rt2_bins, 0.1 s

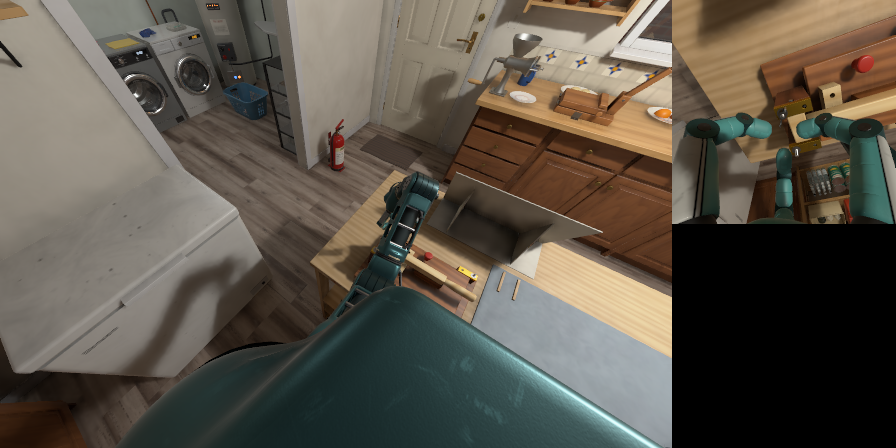R 191 -527 185, 0 0 -100, -66 75 1, 32, tips 0 -24 137, 21 12 137, -21 12 136. Base. Head -53 54. Camera 78 -59 790, 35 -47 -81, -80 -60 0

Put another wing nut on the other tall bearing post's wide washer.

0 128 128 128 128 128 128 199 128 128 128 128 128 128 128 128 128 120 128 128 128 128
